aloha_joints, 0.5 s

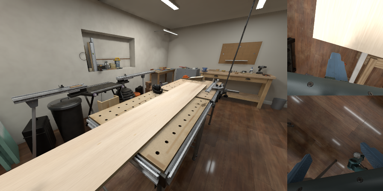R joints 130 101 -97 132 90 -115 -83, 283 -442 187, 20 -19 -96, -93 -36 -12, 110. L joints 103 123 -96 117 -103 95 -35, 202 586 63, 4 17 -99, -47 -87 -17, 0. Torso joints 389. Base. Head 11 20. Camera 121 18 457, 92 18 -35, 19 -98 0
[1.801, 2.154, -1.668, 2.041, -1.803, 1.653, -0.619, 0.00, 2.272, 1.767, -1.686, 2.297, 1.576, -2.012, -1.449, 1.00, 0.389, 0.000, 0.000, 0.000, 0.194, 0.355]

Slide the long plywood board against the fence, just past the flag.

[1.790, 2.177, -1.839, 2.048, -1.884, 1.491, -0.592, 0.00, 2.273, 1.767, -1.686, 2.296, 1.577, -2.012, -1.450, 1.00, 0.388, 0.000, 0.000, 0.000, 0.194, 0.355]
